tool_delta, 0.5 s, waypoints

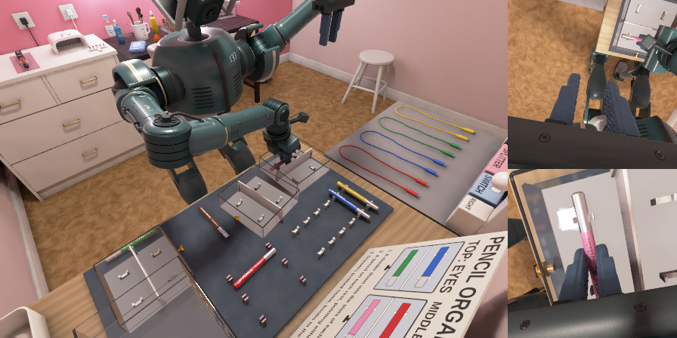R 85 571 625, 20 97 17, 66 -1 -75, 11. L 192 244 742, 0 100 0, -76 0 -65, 28. Base. Camera 599, -2 70 71, 100 3 0

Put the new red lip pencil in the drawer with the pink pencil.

R500500500500500500517 B500500500
